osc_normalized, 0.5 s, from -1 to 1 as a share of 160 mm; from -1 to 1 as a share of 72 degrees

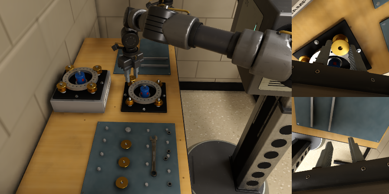R 410 -383 160, 0 0 -100, 50 -87 0, 36. L 546 -90 60, 1 0 -100, -66 -75 -1, 39. Base. Camera 399 752 727, 7 -73 -68, -100 -10 0

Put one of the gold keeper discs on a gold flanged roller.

[0.000, 0.000, 0.000, 0.000, 0.000, 0.000, 0.35, -0.004, 0.004, -0.022, 0.000, 0.000, 0.000, 0.47, 0.000, 0.000, 0.000]
